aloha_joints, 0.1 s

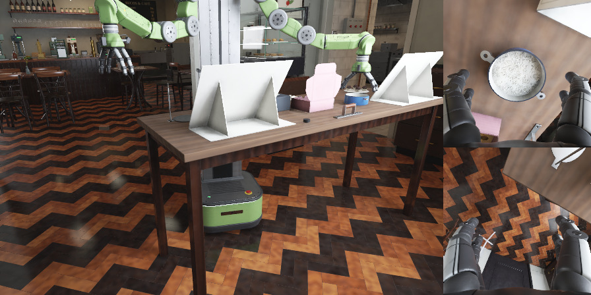R joints 46 2 66 47 117 152 23, 408 -533 1054, 0 0 -100, 67 74 0, 126, tips 18 -74 147, 18 74 147, -18 74 147, -18 -74 147. L joints 70 33 17 40 145 110 -67, 270 715 900, 0 0 -100, 78 62 0, 126, tips 19 86 139, 18 -86 140, -18 -86 140, -18 86 140. Torso joints 823. Base. Camera 1716 -328 1160, -92 17 -34, 19 98 -2
[1.222, 0.575, 0.297, 0.704, 2.528, 1.913, -1.168, 1.00, 0.019, 0.086, 0.139, 0.018, -0.086, 0.140, -0.018, -0.086, 0.140, -0.018, 0.086, 0.140, 0.803, 0.038, 1.146, 0.817, 2.034, 2.655, 0.399, 1.00, 0.018, -0.074, 0.147, 0.018, 0.074, 0.147, -0.018, 0.074, 0.147, -0.018, -0.074, 0.147, 0.823, 0.000, 0.000, 0.000]

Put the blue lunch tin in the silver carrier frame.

[1.216, 0.581, 0.244, 0.687, 2.569, 1.827, -1.139, 1.00, 0.019, 0.081, 0.142, 0.018, -0.083, 0.142, -0.018, -0.082, 0.143, -0.018, 0.083, 0.142, 0.802, 0.037, 1.148, 0.817, 2.033, 2.656, 0.399, 1.00, 0.018, -0.074, 0.147, 0.018, 0.074, 0.147, -0.018, 0.074, 0.147, -0.018, -0.074, 0.147, 0.823, 0.000, 0.000, 0.000]
